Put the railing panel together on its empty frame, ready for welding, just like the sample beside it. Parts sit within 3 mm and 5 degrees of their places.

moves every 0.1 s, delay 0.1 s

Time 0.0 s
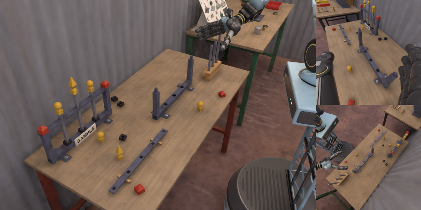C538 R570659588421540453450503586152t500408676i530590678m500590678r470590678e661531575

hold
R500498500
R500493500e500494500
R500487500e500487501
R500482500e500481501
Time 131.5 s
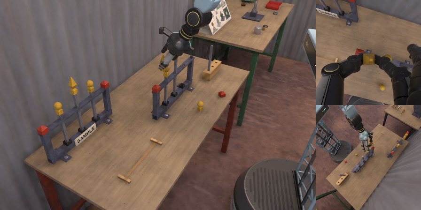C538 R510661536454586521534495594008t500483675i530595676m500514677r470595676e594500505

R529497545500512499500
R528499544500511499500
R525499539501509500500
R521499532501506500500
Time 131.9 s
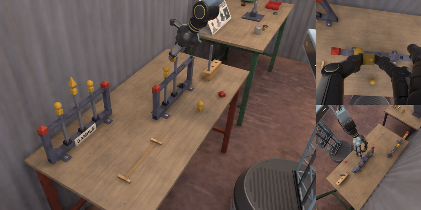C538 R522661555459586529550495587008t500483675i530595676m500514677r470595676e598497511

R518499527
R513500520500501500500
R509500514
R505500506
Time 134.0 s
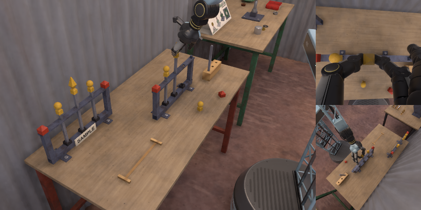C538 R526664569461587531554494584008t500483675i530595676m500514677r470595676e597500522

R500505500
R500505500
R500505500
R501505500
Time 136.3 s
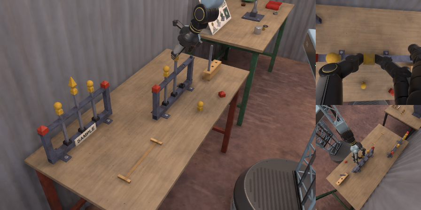C538 R526668569461587531554494584019t500478675i530599675m500520678r470599675e595502524

Rt500492501i500519487r500516490
Ri500513490r500513490
Ri500508494r500511491
Rt500499500i500505496r500507494
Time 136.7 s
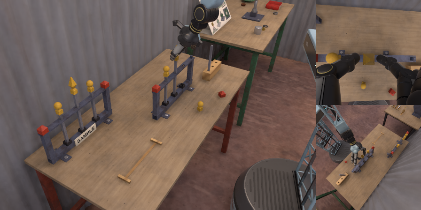C538 R526668569461587531554494584038t500468676i530621660m500529678r470619662e595502524

Rr500504496
Rr500502498
hold
R500499500
R501491500
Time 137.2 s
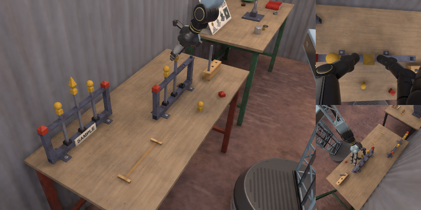C538 R526668569461587531554494584039t500468676i530625657m500530678r470624657e595502524

R501479500
R503466501
R505458503t500501500
R517461513501501502500t500504500m500497500
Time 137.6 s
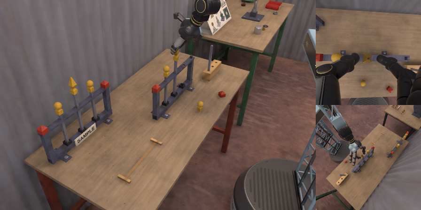C538 R527657569461587531554494584039t500468676i530625657m500530678r470624657e600497520

R531471524502501503500t500502500e535477512
R538483530503500504500t500501500m500501500e532483522
R536492529503500505500t500502500m500499500e527489526
R536497528503500505500t500503499m500496499r500500501e523494525
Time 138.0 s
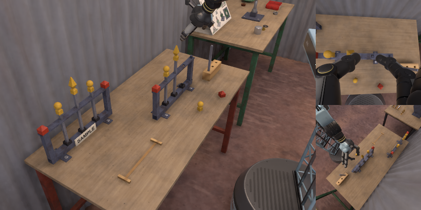C538 R539646579457583534555494583035t500470676i530625657m500528678r470624657e614487522

R541500531503500505500t500501500m500500501r500501500e519496523
R544503533504500506500t500501500m500499500e515499523
R543507532504500507500t500504499i500499501m500495499r500498502e511504529
R541513531504501507500t500501500i500500499m500499500r500499500
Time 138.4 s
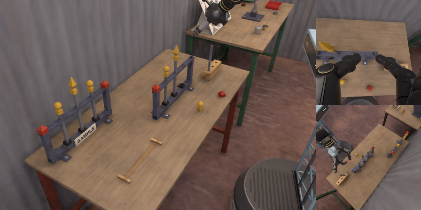C538 R557646593450577538555495583032t500472675i530625657m500526678r470624657e623485533

R540521531504501507500t500503499i500499501m500495499r500499500
R539528530504500506500t500499501i500502498m500502501r500503498
R536534528504500506500r500503497
R533538525504501506500i500503497r500505496
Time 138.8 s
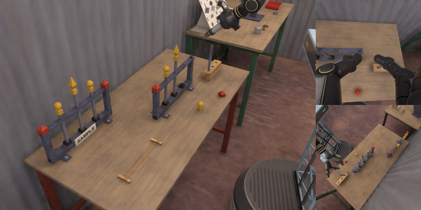C538 R573656606443570543556495583027t500473675i530623659m500524677r470622660e623492550

R529540522503501505500
R526539519503500504500
R521534515502500503500i500503497e501540544
R516528512501500502500
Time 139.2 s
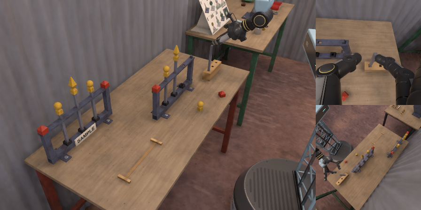C538 R585672615438564546557496582030t500472676i530622659m500525678r470625657e619510573

R512520509
R508513505
R504506502
hold
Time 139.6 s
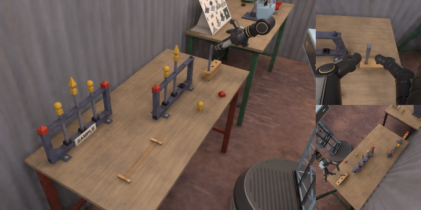C538 R589680618437563546557496582030t500472676i530622659m500525678r470625657e621521584

R500500500
hold
R498501502
R491502506
R485505510501500500500
R482509512
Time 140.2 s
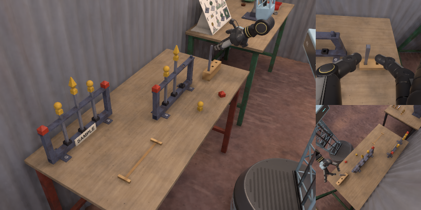C538 R588681620437563546557496582030t500472676i530622659m500525678r470625657e620522584

R483511512500501501500t500503500i500503498m500498500
R488510509t500504499i500502498m500495499r500499501
R494509505t500501500i500502498m500499500r500499500
R497505502t500502500m500498500
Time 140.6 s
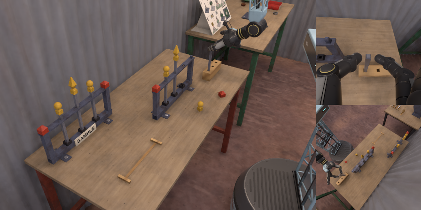C538 R581685624437562547558497582026t500474676i530623658m500524678r470625657e617526585

Rt500500501m500500501r500501499
Rt500501500
Rt500502500m500498500
Rt500506500m500495500
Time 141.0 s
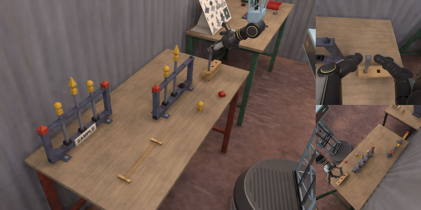C538 R580686625437562547558496582024t500475676i530624657m500523678r470625656e616528586

Rm500494500
Rt500505500m500494500
Rt500506500m500494500
Rt500505500m500494500
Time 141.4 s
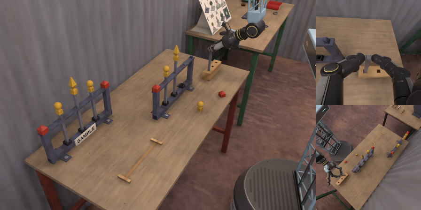C538 R580686625437562547558496582012t500481676i530624657m500516678r470625656e616528586

Rt500502500m500494500
Rt500505498i500499501m500491496r500498502
Rt500512494i500494505m500481490r500493506
Rt500519491i500493506m500472485r500493506
Ri500492506r500492506
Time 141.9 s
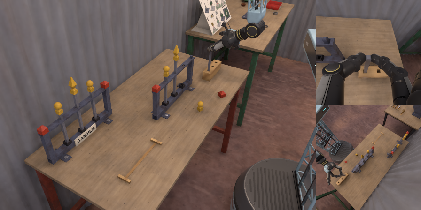C538 R580686625437562547558496582007t500483676i530623659m500513678r470623658e616528586

Rt500519492i500492506m500472486r500492506
R500499500i500492506r500492506
R500496500i500492505r500492505
R500492500i500492505r500492505
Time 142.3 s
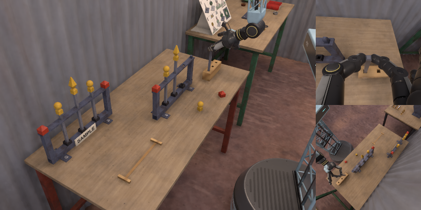C538 R580686625437562547558496582005t500484676i530613666m500513678r470613666e616528586

R500486499i500492505r500492505
R501480499i500492505m500472485r500492505e504482488
R501475500i500492504r500492504
R500473500
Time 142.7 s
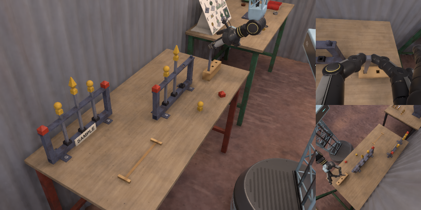C538 R581681625437562547558496582005t500484676i530603673m500513678r470603672e618523583

R500476500i500496502r500495502
R500482500i500496501r500496502
R499491500
hold
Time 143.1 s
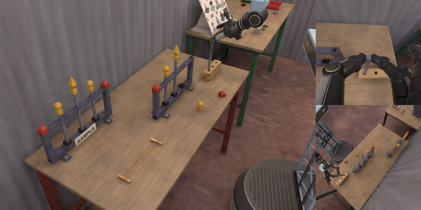C538 R581671625437562547558496582005t500484676i530596676m500513678r470596675e622513578

hold
hold
R500489498
R498479497
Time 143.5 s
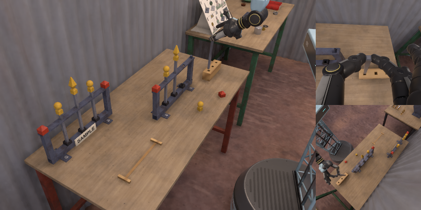C538 R580671625437562547558496582005t500484676i530594676m500513678r470594676e622513577

R493469493
R486463488
R481459484500499500500
R478459481
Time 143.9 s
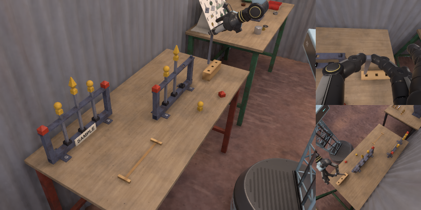C538 R577659622437562547558496582005t500484676i530594676m500513678r470594677e626502568

R475461479
R471465476
R467472472500499500500
R464479470e492488465
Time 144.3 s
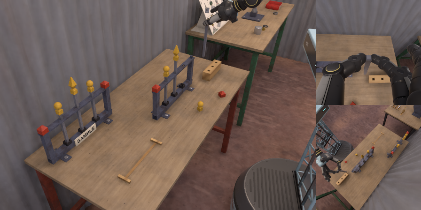C538 R566642613437562547557496582005t500484676i530594676m500513678r470594677e630489551

R462486469501499500500
R462490468
R464493470
R467496473
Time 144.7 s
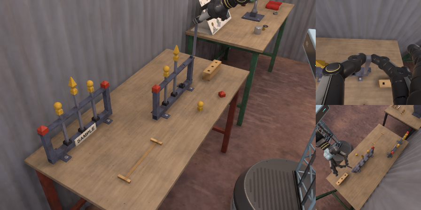C538 R550636600437562546556495583005t500484676i530594676m500513678r470594677e626485538

R474502477500499500500
R480507483
R489509491
R496510497
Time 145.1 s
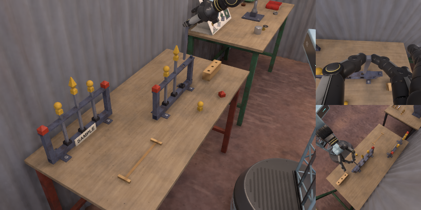C538 R539637590436562546555495583005t500484676i530594676m500513678r470594677e619487531

R500507499
hold
hold
hold
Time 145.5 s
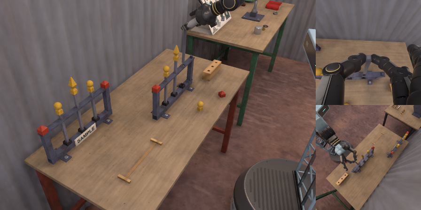C538 R538640589436562546555495583005t500484676i530594676m500513678r470594677e616489532

hold
R501500500
R502502499499501500500
R502504499
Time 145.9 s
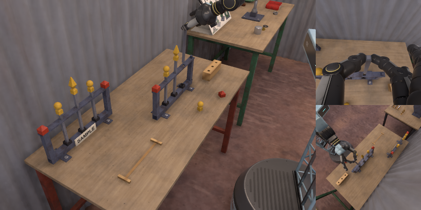C538 R538640589436562546555495583005t500484676i530594676m500513678r470594677e616489532

R502505499
R501505500
R501505500
R500504500
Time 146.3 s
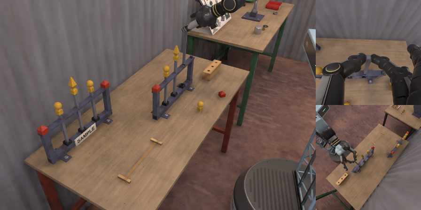C538 R538642589437562546556496583005t500484676i530594676m500513678r470594677e615490533

R500504500
R500505500
R501505500
R501504500
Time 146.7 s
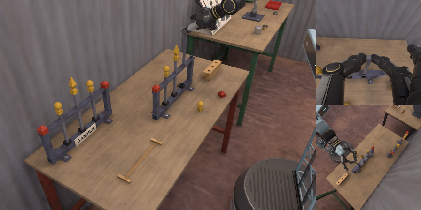C538 R538644589437562546556496583005t500484676i530594676m500513678r470594677e613492535

hold
hold
hold
R500508499
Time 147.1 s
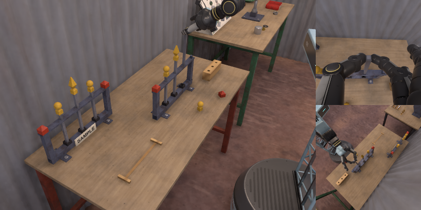C538 R538646589437562546556496583005t500484676i530594676m500513678r470594677e612492535

R500518499
R500524500
R500525500
R501525500e479520507
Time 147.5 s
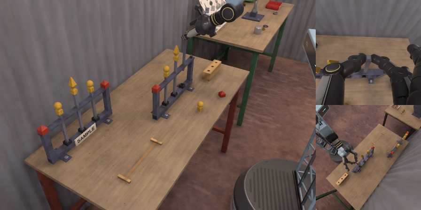C538 R538653589437562546556496583005t500484676i530594676m500513678r470594677e607497538

R500525500e480521507
R500525499
R500524500
R500524500
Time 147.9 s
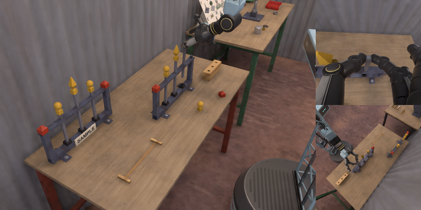C538 R538665589437562546556496583005t500484676i530594676m500513678r470594677e599506542

R500525499
R501525499
R501525500
R500524500
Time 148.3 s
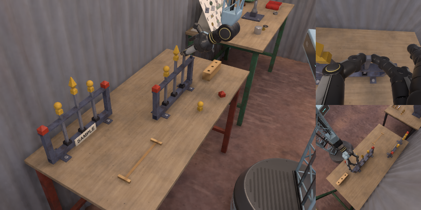C538 R538676589437562546556496583005t500484676i530594676m500513678r470594677e592516546

R500523500
R501518500
R501512499e491512501
R501505500
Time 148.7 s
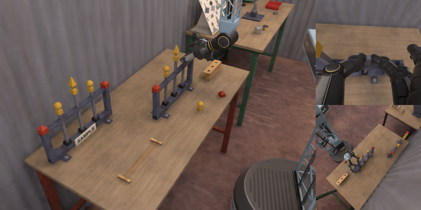C538 R538685589437562546556496583005t500484676i530594676m500513678r470594677e586525550

hold
R500500500
hold
Rt500514494m500478490
Rt500505498m500492497
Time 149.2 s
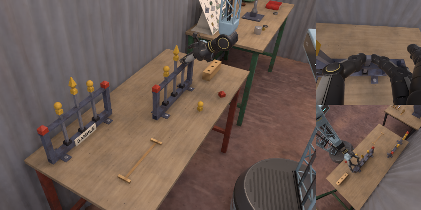C538 R538686589437562546556496583005t500484676i530594676m500513678r470594677e585527550

R501499500t500499500m500500501
Rm500501500
Rt500499500
Rm500500499
Rt500498499i500504498m500503499r500504498
Rt500493499i500512494m500508499r500513494
Rt500489500i500516491m500510500r500519489
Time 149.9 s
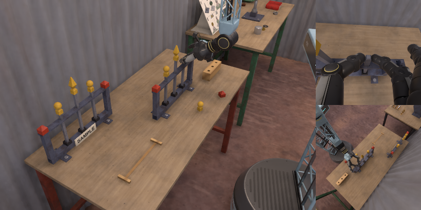C538 R538686589437562546556496583012t500481676i530596675m500516678r470596676e585527550

Rt500493500i500520488m500507500r500516490
Rr500514490
R500494500i500510493m500501500r500512491
R500484500i500508494r500509493
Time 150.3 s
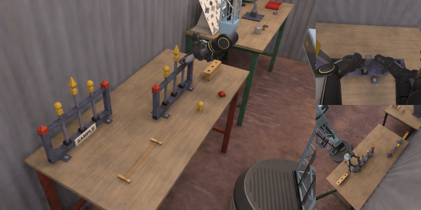C538 R538685589437562546556496583028t500473676i530617663m500524678r470617663e585527550

R504486491499502499500
R511497479498503498500t500499500i500504497m500501500r500502498
R516512468498505497500t500496500m500505500
R519521464497508496500t500492500m500508500r500501499
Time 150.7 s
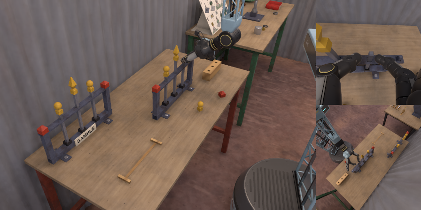C538 R542682583439564547558497581029t500472676i530625657m500525678r470623658e587521546

R520526462496510494500m500508500r500503497
R520527462495510494500e480514473
R520528462494511494500r500503497
R519529463494511493500r500503497
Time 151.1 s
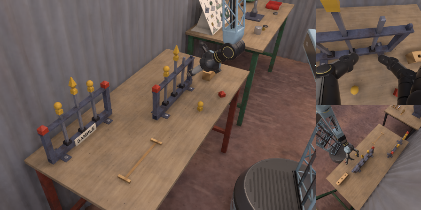C538 R551693567451572550569497572045t500465676i530624657m500533678r470623659e579527537

R519529463494511493500
R519529463494510494500
R518529465494509495500
R517528469495508496500
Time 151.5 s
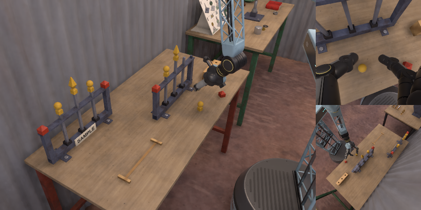C538 R560706551466580550579496561046t500465676i530624657m500534678r470622659e571535528

R515525472496506497500
R513521476497504498500
R510516482
R507512488
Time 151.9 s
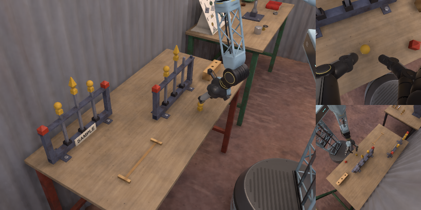C538 R566716539473583548584496554046t500465676i530624657m500534678r470622659e566544524

R504507493
R502503497
hold
hold
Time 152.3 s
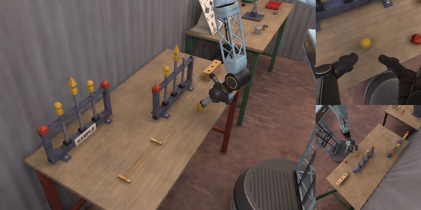C538 R568719537473583548584496555046t500465676i530624657m500534678r470622659e564549522

R499501501
R496506505
R492513509
R489519512
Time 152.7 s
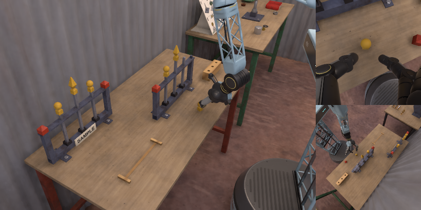C538 R566721538473583548584496555046t500465676i530624657m500534678r470622659e563550523

R488522514
R488521514e495519505
R490519512t500501500m500499500r500502498e496518504
R493515508m500498500
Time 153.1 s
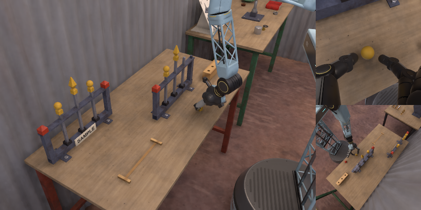C538 R561730544473583548584496555046t500465676i530624657m500534678r470622659e561558526

R496510506t500506499i500498502m500491498r500501499
R498505504t500502500i500500499m500498500r500503497
Rt500504499i500499500m500494499r500503498
Rt500499501i500502498m500503501r500505496
